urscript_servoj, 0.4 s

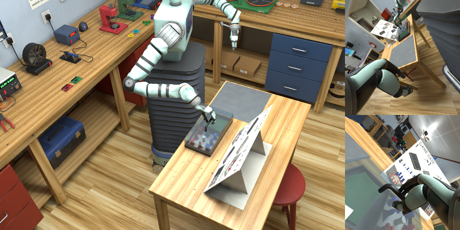R joints -40 39 17 132 26 -53 52, 264 -472 98, 24 -15 -96, 89 -35 28, 24, tips 13 21 105, 18 57 105, 4 58 105. L joints 28 64 -41 129 95 -68 0, 324 159 143, 0 0 -100, -24 97 0, 16, tips 13 -19 105, 12 -59 105, 5 -36 62. Torso joints 350. Base. Camera 407 -1690 1320, -20 70 -69, 98 21 -6
servoj([-0.7047, 0.6817, 0.2896, 2.2968, 0.4568, -0.9313, 0.9068]) # right
rq_move(178) # right
set_thumb([0.013, 0.021, 0.105]) # right
set_index([0.018, 0.057, 0.105]) # right
set_middle([0.004, 0.058, 0.105]) # right
servoj([0.4935, 1.1243, -0.7123, 2.2523, 1.6504, -1.1829, -0.0024]) # left
rq_move(206) # left
set_thumb([0.013, -0.019, 0.105]) # left
set_index([0.012, -0.059, 0.105]) # left
set_middle([0.005, -0.036, 0.062]) # left
set_torso([0.350])
set_base([0.000, 0.000, 0.0000])

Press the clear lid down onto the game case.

servoj([-0.7017, 0.6611, 0.2697, 2.2711, 0.4232, -0.8976, 0.8905]) # right
set_thumb([0.013, -0.020, 0.105]) # left
